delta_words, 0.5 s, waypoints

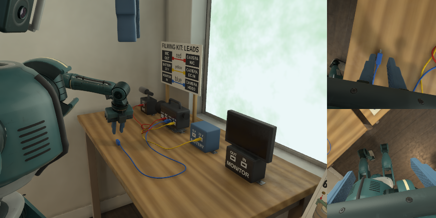R -45 3 357, 0 100 0, 6 0 -100, 110. L -205 431 1031, -17 94 30, 87 0 49, 24. Base. Camera 501, 0 31 95, 100 0 0

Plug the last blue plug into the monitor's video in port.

L down 44 near 2 B500500500
